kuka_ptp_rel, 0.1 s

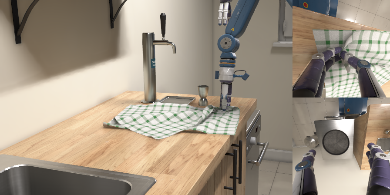R joints 164 1 83 -1 -80 -90, 533 -234 1226, 0 0 -100, 0 100 0, 126, tips 0 -75 146, 12 74 147, -12 74 147. L joints 151 -15 128 4 -22 -78, 427 232 936, 1 20 -98, -15 97 19, 0, tips 0 6 146, 12 -6 147, -12 -6 147. Torso joints 729. Camera 76 1709 1340, 40 -88 -23, -91 -41 -4

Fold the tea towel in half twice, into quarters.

R: PTP_REL {A1 0.02, A2 0.06, A3 0.02, A4 -0.04, A5 0.01, A6 -0.01}
L: PTP_REL {A1 -0.11, A2 -0.44, A3 -0.05, A4 0.91, A5 0.03, A6 -0.59}
